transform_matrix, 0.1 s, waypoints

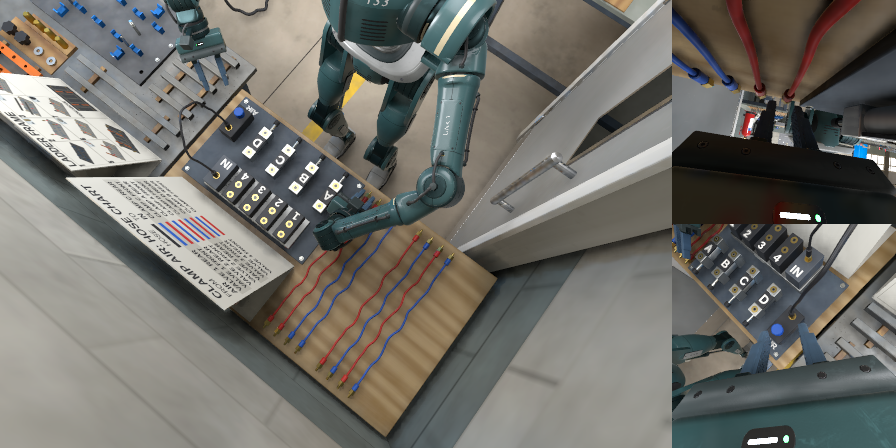R 381 -237 180, 35 50 -79, 82 -57 0, 39. L 348 238 31, -79 1 -61, -1 -100 0, 23. Base. Camera 640 366 1208, -15 -12 -98, -62 79 0
right matrix: 0.451 0.820 0.351 0.381 0.647 -0.572 0.504 -0.237 0.614 0.000 -0.789 0.180; gripper: 0.039
left matrix: 0.608 -0.007 -0.794 0.348 -0.004 -1.000 0.005 0.238 -0.794 0.000 -0.608 0.031; gripper: 0.023
base: 0.000 0.000 0.000

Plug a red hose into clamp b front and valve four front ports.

right matrix: 0.454 0.821 0.347 0.382 0.652 -0.571 0.499 -0.237 0.607 0.000 -0.795 0.179
left matrix: 0.608 -0.007 -0.794 0.349 -0.004 -1.000 0.006 0.238 -0.794 0.000 -0.608 0.019
